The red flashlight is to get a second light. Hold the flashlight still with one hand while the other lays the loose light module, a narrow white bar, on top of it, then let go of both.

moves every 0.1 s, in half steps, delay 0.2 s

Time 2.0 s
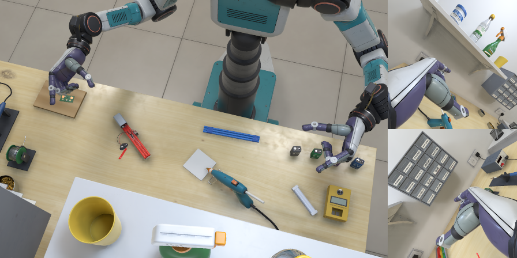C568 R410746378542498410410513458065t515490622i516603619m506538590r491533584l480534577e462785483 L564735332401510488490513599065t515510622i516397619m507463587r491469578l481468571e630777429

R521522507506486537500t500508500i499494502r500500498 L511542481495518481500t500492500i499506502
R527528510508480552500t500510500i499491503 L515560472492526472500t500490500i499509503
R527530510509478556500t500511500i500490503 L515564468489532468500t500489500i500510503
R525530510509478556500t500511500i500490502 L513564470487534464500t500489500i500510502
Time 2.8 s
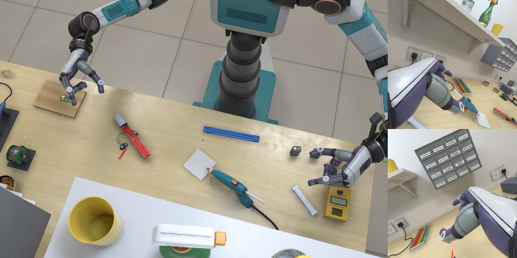C568 R418756381552534422427471439040t515507622i515588622m507536587r491532578l481532571e458780492 L568755325411542516527521594040t515493622i515412622m507463587r491469578l481468571e636770414

R523526506510478554500t500499500i500499500m500500501 L504562486488534462500t500496500
R521528505509478556500t500503500 L502564486487534464500t500495500i500502500
R521528505509478556500t500505500i500495501 L498568488487534464500t500494500i500505500
R521528505509478556500t501517498i501483500m500499497r500499497l501500497 L498570490487534464500t500497499i500503500m500501499r500501498l501500499
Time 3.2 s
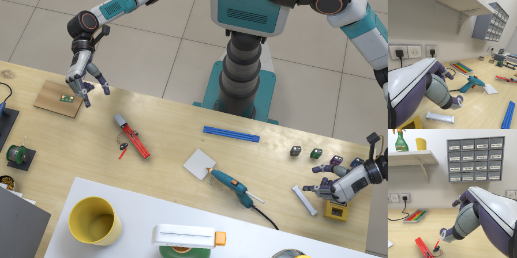C568 R423763383544560433455450426039t515507622i515586623m506536587r492532578l482532571e455777495 L570769321432566533556518581026t515484622i515422623m507463587r491469578l481468571e638764401

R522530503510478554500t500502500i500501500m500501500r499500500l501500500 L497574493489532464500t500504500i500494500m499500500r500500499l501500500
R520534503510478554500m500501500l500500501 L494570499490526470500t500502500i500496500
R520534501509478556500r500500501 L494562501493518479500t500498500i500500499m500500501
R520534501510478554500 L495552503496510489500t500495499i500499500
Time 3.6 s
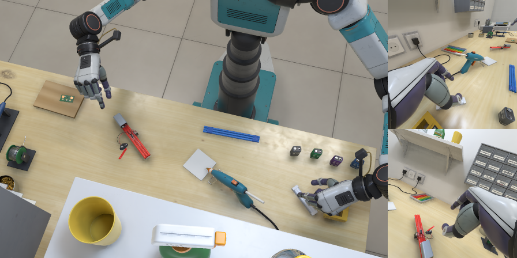C568 R427771384521581445496445417026t516516622i515578623m506536586r491531577l482532570e451773498 L571788319466585541580503560024t515482622i515422623m506464586r492469578l482468570e634761388

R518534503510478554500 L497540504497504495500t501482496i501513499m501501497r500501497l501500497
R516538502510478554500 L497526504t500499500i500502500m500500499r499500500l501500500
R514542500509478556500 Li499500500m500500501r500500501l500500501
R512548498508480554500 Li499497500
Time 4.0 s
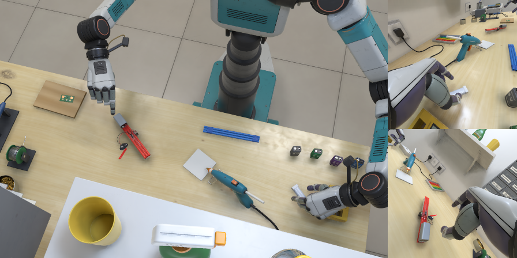C568 R430778385497588452528455415034t515512622i515584623m506537586r491531578l481532571e449771500 L570798320475588540584499554017t515476621i516424623m506464586r492469577l482468570e632762388

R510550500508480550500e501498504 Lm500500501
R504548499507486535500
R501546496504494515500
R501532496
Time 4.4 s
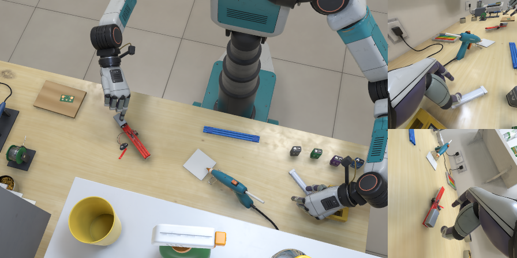C568 R432789384468584455555478420034t515511622i515584623m506537586r491531578l481532571e447769502 L570799320475588540584499554018t515478622i515426623m506464587r492469578l481468571e631763388

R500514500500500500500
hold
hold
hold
